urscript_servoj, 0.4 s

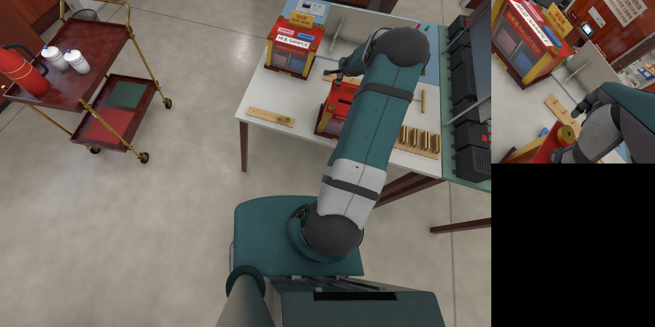R joints 21 55 82 -2 -7, 725 -238 1011, 10 -12 -99, 96 -25 13, 37, tips 15 11 125, 15 82 125, 6 44 74. Torso joints 788. Base. Head 0 66. Camera 0 173 1716, 41 0 -91, 0 -100 0
servoj([0.3583, 0.9535, 1.4371, -0.0273, -0.1238])
rq_move(156)
set_thumb([0.015, 0.011, 0.125])
set_index([0.015, 0.082, 0.125])
set_middle([0.006, 0.044, 0.074])
set_torso([0.788])
set_base([0.000, 0.000, 0.0000])
set_head([-0.0014, 1.1509])

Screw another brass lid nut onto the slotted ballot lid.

servoj([0.3402, 0.9131, 1.5146, -0.0617, -0.1028])
set_thumb([0.015, 0.011, 0.124])
set_base([0.000, 0.000, 0.0002])
